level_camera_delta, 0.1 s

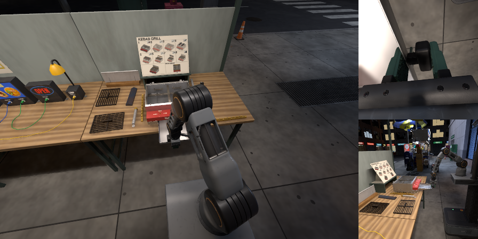R -27 769 438, 0 100 1, 14 1 -99, 38. Base. Head -8 50. Camera 802, 0 77 64, 100 0 0

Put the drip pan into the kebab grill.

R499499503502499501462 B500500500
